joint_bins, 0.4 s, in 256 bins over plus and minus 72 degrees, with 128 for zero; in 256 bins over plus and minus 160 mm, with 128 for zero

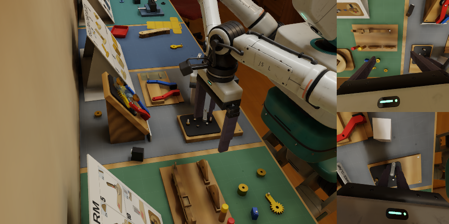R joints -45 143 52 128 -65 64 13, 334 -156 36, 0 0 -100, -88 48 0, 22. L joints 121 17 -98 86 119 -94 68, 439 40 167, 0 0 -100, 0 -100 0, 128. Torso joints 204. Base. Camera 780 531 700, -31 -71 -64, -93 37 5

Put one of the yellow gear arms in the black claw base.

131 123 138 126 135 140 126 43 128 128 128 128 128 128 128 255 128 128 128 128
